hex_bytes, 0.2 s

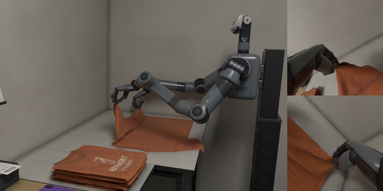R -25 478 2074, 3 100 0, -100 3 8, 0, tips 18 44 121, 25 58 124, 6 61 125, -13 53 121. L -141 340 1595, -35 94 4, 93 35 -10, 0, tips 16 -49 119, 24 -55 124, 6 -55 124, -13 -51 121. Base. Camera 550, 0 18 98, 100 -3 0

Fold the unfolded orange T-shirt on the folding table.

7FA816809800800800FFF8008008008008008008008008008008008008057EE80F800800800FFF8008008008008008008008008008008008008768007FF
